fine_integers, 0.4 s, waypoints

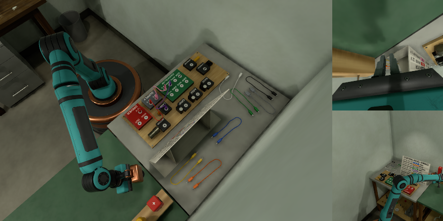R 851 -66 49, 20 56 -81, -93 37 2, 12. Camera 1059 23 1019, -39 18 -90, 55 84 -7
85121,-6618,4875,-14433,21452,4971,1216

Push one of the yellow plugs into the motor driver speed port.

85886,-5778,4577,-14472,21347,5250,1216
